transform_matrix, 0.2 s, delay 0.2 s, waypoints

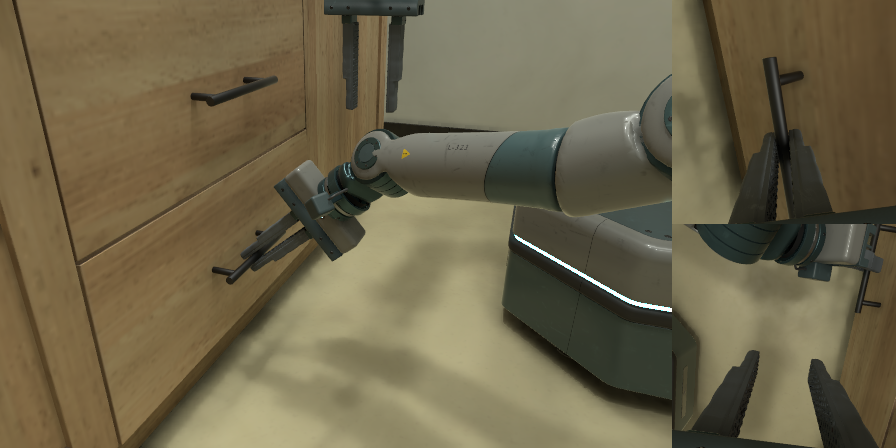R 497 220 402, 0 0 -100, 100 0 0, 49. L 632 353 188, 76 0 -65, 65 0 76, 12. Camera 279 958 558, 32 -85 -42, -94 -35 0
right matrix: 0.000 1.000 0.000 0.497 1.000 0.000 -0.001 0.220 -0.001 0.000 -1.000 0.402; gripper: 0.049
left matrix: 0.003 0.648 0.761 0.632 1.000 0.000 -0.004 0.353 -0.002 0.761 -0.648 0.188; gripper: 0.012

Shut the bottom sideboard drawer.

right matrix: 0.000 1.000 -0.012 0.497 1.000 0.000 -0.001 0.219 -0.001 -0.012 -1.000 0.402
left matrix: 0.004 0.645 0.764 0.637 1.000 0.002 -0.006 0.353 -0.005 0.764 -0.645 0.186; gripper: 0.032
